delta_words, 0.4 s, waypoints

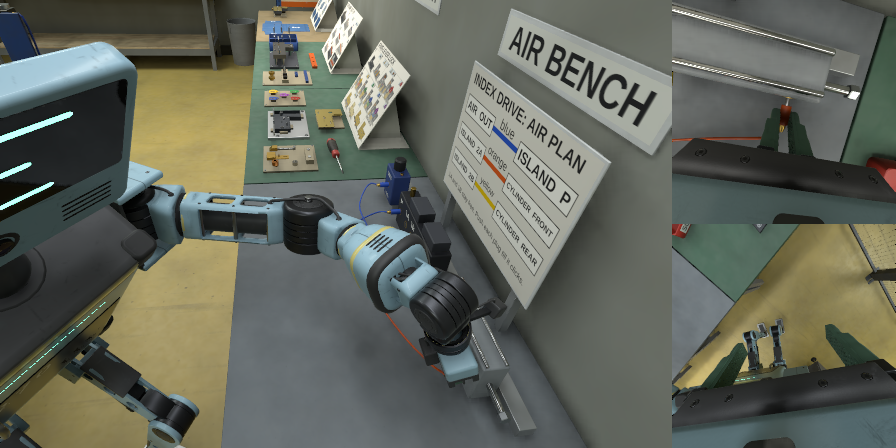R -258 295 -22, 0 100 0, -39 0 -92, 110. L 232 614 347, 32 95 5, 14 1 -99, 13. Base. Camera 672, 3 64 77, 100 -4 0

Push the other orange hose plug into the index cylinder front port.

R right 1 tipaway 0 L right 20 down 1 away 3 tipright 1 close 12 B500500500
